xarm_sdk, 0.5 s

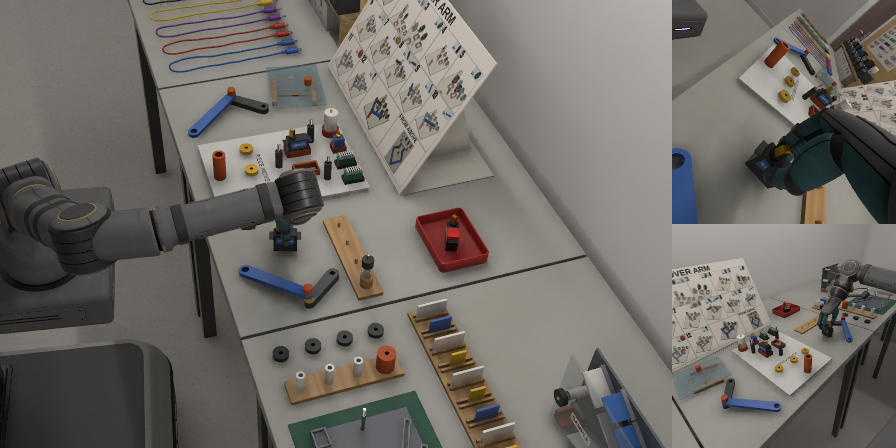R 482 -97 42, 0 0 -100, 5 100 0, 14, tips 13 24 104, 17 51 105, 3 50 105. Camera 353 -1159 1134, 14 69 -71, 99 -16 4
arm.set_servo_cartesian([481.7, -96.6, 41.7, 179.8, 0.2, 177.4])
arm.set_gripper_position(150)
arm.move_thumb(13.3, 24.0, 104.2)
arm.move_index(17.0, 51.3, 104.8)
arm.move_middle(3.1, 50.5, 105.1)

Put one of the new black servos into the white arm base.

arm.set_servo_cartesian([492.0, -69.4, 90.5, 179.8, 0.3, 178.4])
arm.set_gripper_position(5)
arm.move_thumb(15.7, 47.3, 95.3)
arm.move_index(16.6, 37.9, 99.7)
arm.move_middle(4.2, 41.8, 101.0)
